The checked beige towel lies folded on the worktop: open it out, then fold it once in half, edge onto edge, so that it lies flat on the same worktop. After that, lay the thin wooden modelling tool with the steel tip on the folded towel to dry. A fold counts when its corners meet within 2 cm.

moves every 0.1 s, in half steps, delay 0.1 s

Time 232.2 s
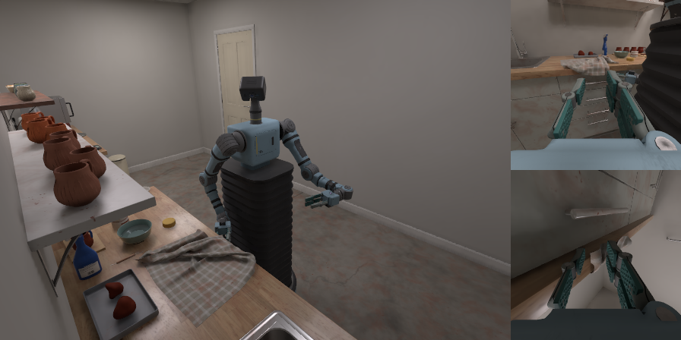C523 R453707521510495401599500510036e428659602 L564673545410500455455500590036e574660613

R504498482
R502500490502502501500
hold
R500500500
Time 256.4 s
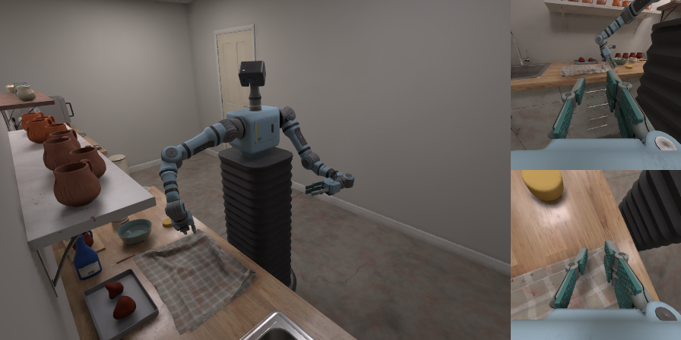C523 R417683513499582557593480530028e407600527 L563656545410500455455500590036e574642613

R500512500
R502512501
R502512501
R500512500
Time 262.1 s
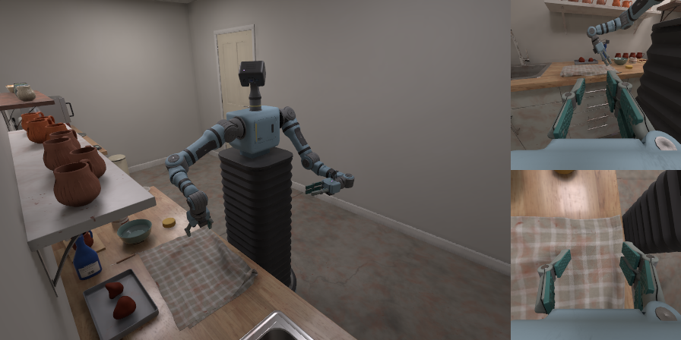C523 R432674501484588546582486556079e411608525 L563656545410500455455500590036e574642613

R549484414479500478500
R552482418477498477491
R552478418476498476500
R552478418476498476491
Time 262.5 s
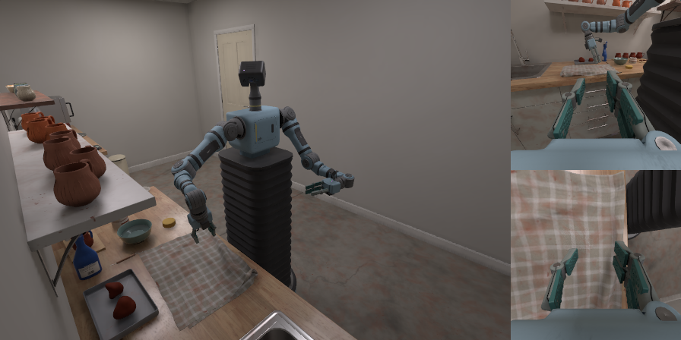C523 R442671484498594533579481558059e419613521 L563656545410500455455500590036e574642613

R554478419476496476500
R555478420475494478492
R555476420474494480500
R557476420475494482500
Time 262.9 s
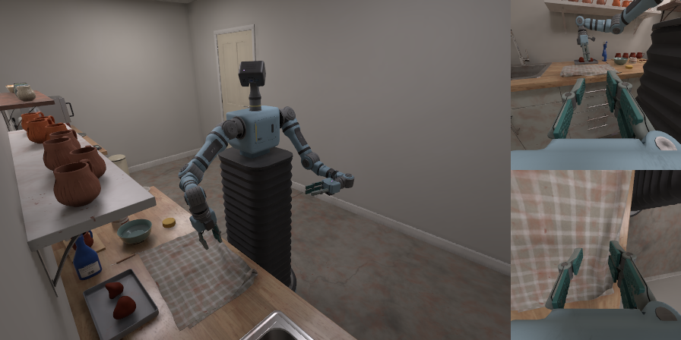C523 R452666468513597519574478563044e428615516 L563656545410500455455500590036e574642613

R560472424477492483500
R564468425478492486500
R565466428477492488500
R564464430478490490500
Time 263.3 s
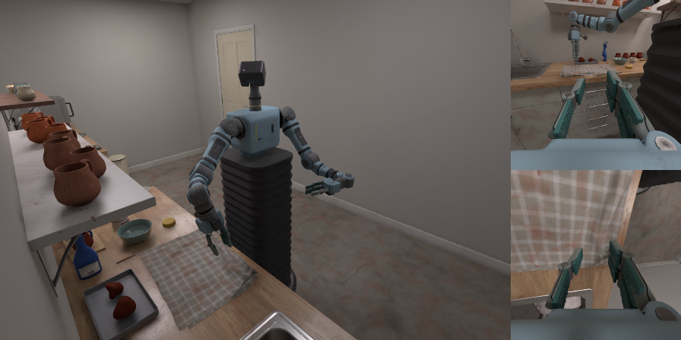C523 R464661453523597506568479570044e440614509 L563656545410500455455500590036e574642613

R565458433478490490500
R564456439477490492500
R558458447478492495500
R547464458482492496500
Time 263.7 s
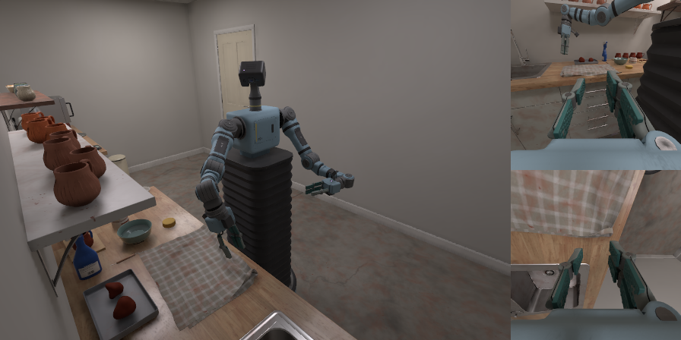C523 R477653440530595494562485577044e454607503 L563656545410500455455500590036e574642613

R528478475
R511490490
hold
R498500499498500499500
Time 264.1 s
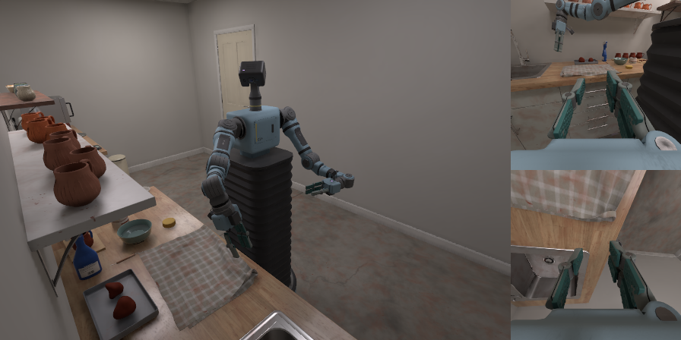C523 R482649436531595490560489580044e460601501 L564656545410500455455500590036e574642613

hold
hold
hold
R502506501e500508500 L500508500e500508500
R502518501e500520500 L500520500e500520500
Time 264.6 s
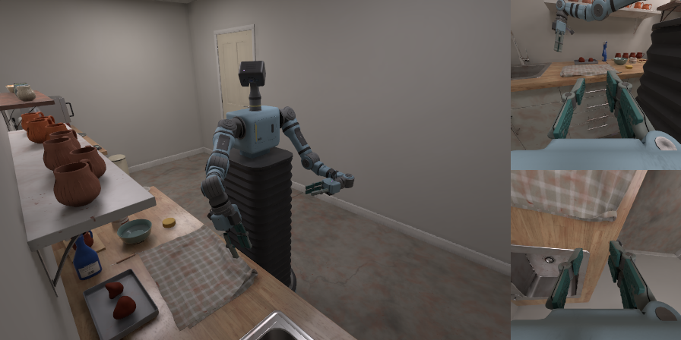C523 R482649436531594489560489580044e459602501 L563656545410500455455500590036e574642613

R500536500e500536500 L500536500e500536500
R500548500e500546500 L500548500e500544500
R500554500e500550500 L500554500e501546498
R500550500e500548500 L502552501e501544498
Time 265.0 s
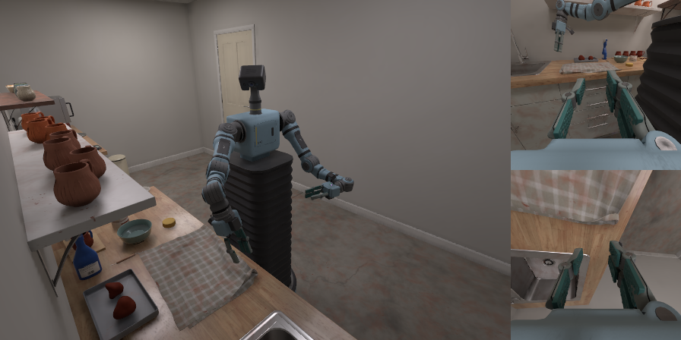C523 R482656436531594489560489580044e459608501 L563663545410500455455500590036e574648613

R500546500e500546500 L502546501e501544498
R500542500e500544500 L500542500e500546500
R499540502e500542500 L500540500e500546500
R499542502e500544500 L500542500e500544500
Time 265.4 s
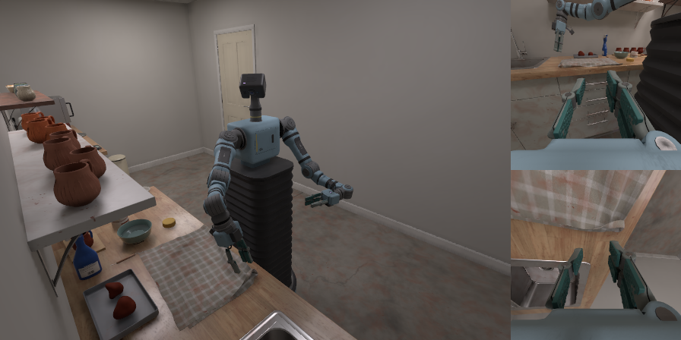C523 R482666436531594489560489580044e459618501 L563673545410500456456500590036e575657613

R500544500e500544500 L500544500e500544500
R500544500e500544500 L500542500e500544500
R500540500e500542500 L500542500e500544500
R500534500e500540500 L502536501e499544502
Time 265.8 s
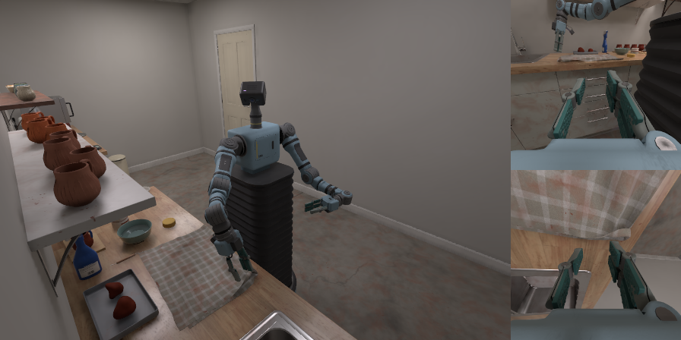C523 R482675436531594489560489580044e459627501 L563682545410500455455500590036e574666613

R500526500e501536498 L500526500e498544504
hold
L499502502
hold
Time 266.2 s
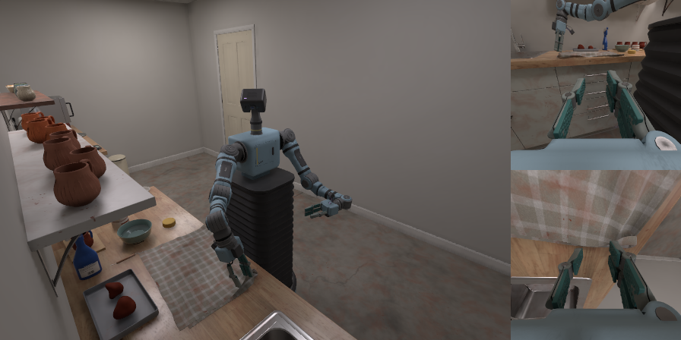C523 R482681435531594489560489580044e459634501 L564687545410500455455500590036e574675613

hold
hold
R503504499500490500505
R504506495499480502500
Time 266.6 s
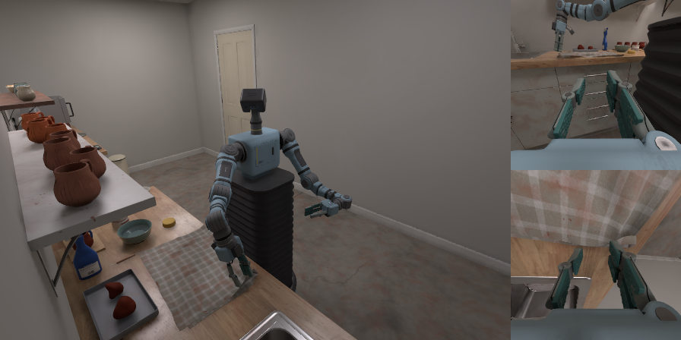C523 R482680436531594489560489580044e459634501 L564687545410500455455500590036e574674613

R506504496499476502500e527422488
R506502501499482502500e521430492
R505508504
R501516503499498502500e500516504
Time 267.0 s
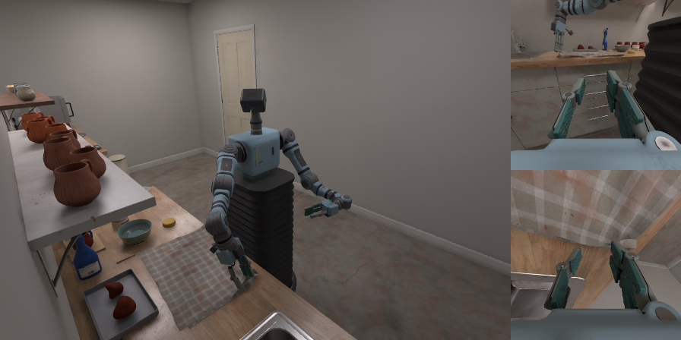C523 R483682435532594493548490587049e464622499 L564687545410500455455500590036e574674613

R499522502e498530505
R498522499
R498516499500502500500
hold
